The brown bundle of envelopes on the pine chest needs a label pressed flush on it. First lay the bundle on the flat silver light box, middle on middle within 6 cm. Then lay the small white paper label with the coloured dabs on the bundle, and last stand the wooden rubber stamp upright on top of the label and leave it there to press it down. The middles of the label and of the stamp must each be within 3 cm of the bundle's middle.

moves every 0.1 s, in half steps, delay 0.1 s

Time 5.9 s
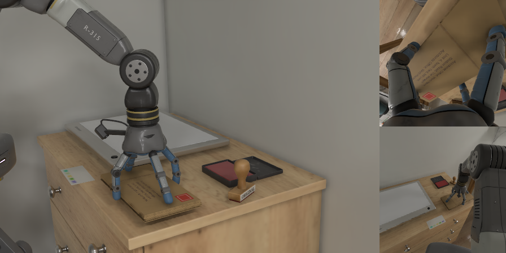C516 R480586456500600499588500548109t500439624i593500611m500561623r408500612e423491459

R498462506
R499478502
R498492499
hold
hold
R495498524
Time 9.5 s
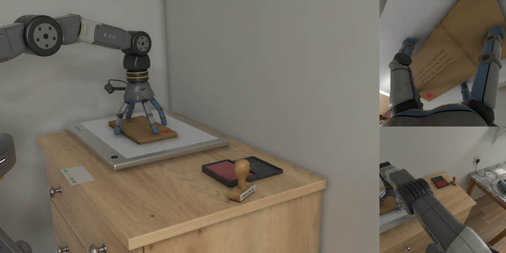C516 R467586557501600500587499549126t500430624i592500612m500570623r408500613e417518510

Ri505500495
Ri501500499
Rr498500498
R497494497i499500501r498500498
R497478497501500498500r498500498
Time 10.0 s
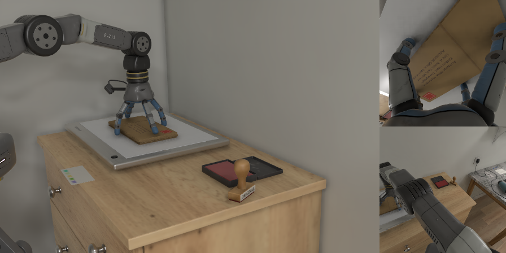C516 R467587557501600500587499549126t500430623i597500607m500570623r407500611e417518510

R494460493504500495500t500505500m500495500r497500497
R489456485509500489500t500512500m500489500
R483456474512498486500t500512500m500489500
R480460464516498483500t500509500m500490500
R476472454517496479500t500505500m500489500
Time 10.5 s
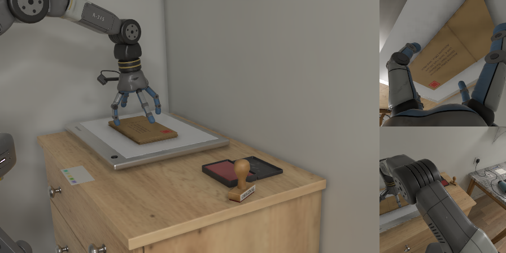C516 R465577553510599508586487549104t500442623i596500608m500559624r407500612e413500505

R470482445519496475500t500504500m500489500
R467484437522496472500t500505500m500489500
R462484429523496464500t500506500m500489500
R462484424522498461500t500508500m500489500
R462488433519498469500t500508500m500488500
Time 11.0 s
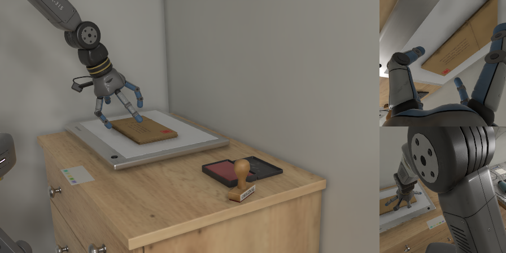C516 R460572539534590526578457546083t500449623i596500608m500545624r407500612e400475490

R467492437515498474500t500508500m500488500
R473498433509492478500t500508500m500487500
R473506429505482483500t500511500m500487500
R468514429503472486500t500512500m500488500
R469518427502464490500t500512500m500493499
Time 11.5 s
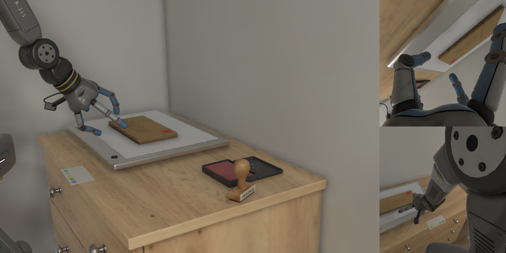C516 R452570520551575541561434544053t500462623i596500608m500528624r407500612e392468479

R469522427500458494500t500513500m500496499
R469524427498452495500t500502499m500495498
R468524425498452495500t500504498i499500501m500491497r498500498
R466524424500462496500t500501500i500500501m500499500r496500497
R463524425500472496500t500506499m500496499r497500497
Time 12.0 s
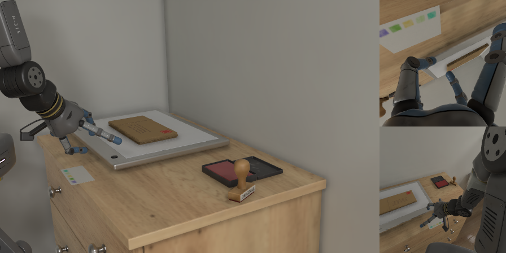C516 R442577498535571561531430564028t500475622i596500608m500516622r408500612e401470465

R466526428500482494500t500509498i497500503m500493497r499500499
R472528437502490494500t500501500i499500500m500504501r497500497
R477534454503498497500t500500501i500500499r498500498
R483536467503504497500t500498502i502500498m500507503r495500496
R489532480503504497500i502500499
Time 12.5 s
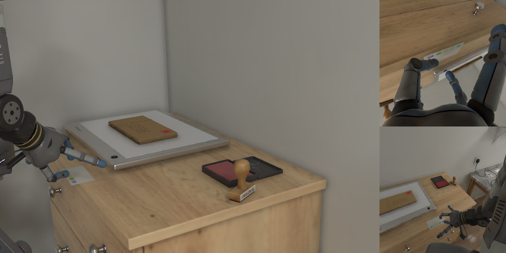C516 R435586482531568566521427565025t500480622i595500609m500518622r408500612e408477448

R494522489i500500501
R496510494i500500501
hold
hold
R501510503i501500499
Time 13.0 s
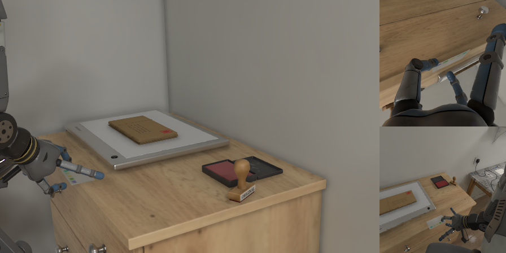C516 R434590480533567567521426564027t500480623i595500610m500520623r404500609e413483442

R505522504501500498500
R509520504
R513512505
R512506507
R512502507
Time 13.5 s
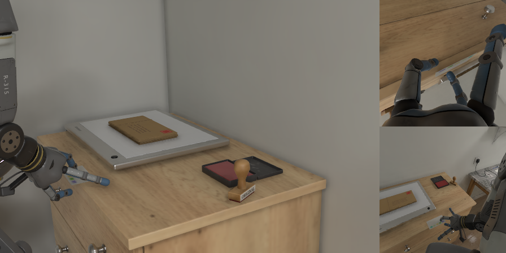C516 R436595481533567567520426564027t500480623i595500610m500520623r404500609e417488442

hold
R502498501
hold
R498498499t500505500m500494500
hold
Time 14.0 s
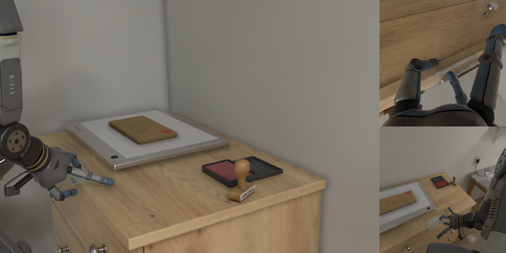C516 R438595482533567567520426564027t500480623i595500610m500520623r404500609e418488444

Rt500505500m500494500
Rt500505500m500494500
Rt500505500m500494500
Rt500505500m500494499
Rt500505500m500492499
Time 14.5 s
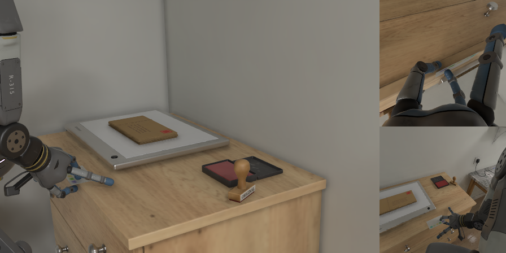C516 R438595482533567567520426564013t500488623i595500610m500514624r404500609e418488444

Rt500505500m500492499
Rt500506499m500496498
Rt500507499
Rt500507499
Rt500508499m500496498
hold
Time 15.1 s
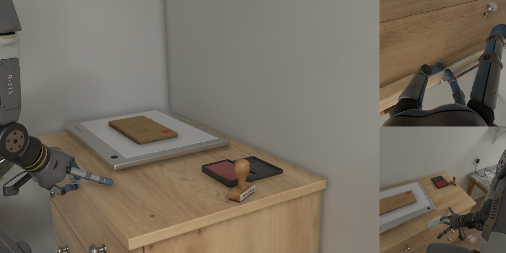C516 R438595481533567567520426564007t500493625i595500610m500513625r404500609e418488444

Rt500508495i501500499m500488495r501500500
Rt500513492i498500502m500481491r503500502
Rt500516489i495500504m500477487r505500504
Rt500512493i494500505m500483491r505500504
Rt500507496i496500503m500487494r501500501
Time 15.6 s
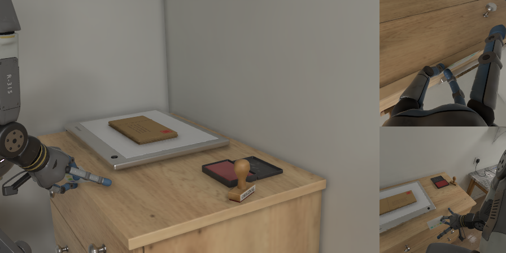C516 R437595481533567567521426564002t500496624i594500611m500512624r408500612e417488444

Rm500488494
Rt500507496i500500499
Rt500508496i501500499m500486493
R505492504t500509495m500484492
R509476506i502500499m500483491r501500501
